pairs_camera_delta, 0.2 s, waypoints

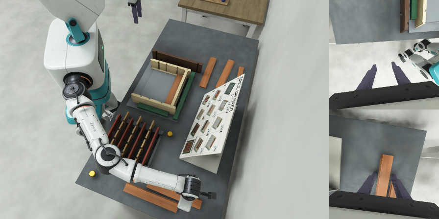R 92 398 931, 0 51 86, -36 80 -47, 56. L -168 -576 1304, 0 51 86, -28 83 -49, 56. Base. Camera 1021, 0 -51 -86

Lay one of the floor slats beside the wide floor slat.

R: position x=+0 y=+1 z=+2 grip=+1 | base forward=+0 left=+0 turn_left=+0.0
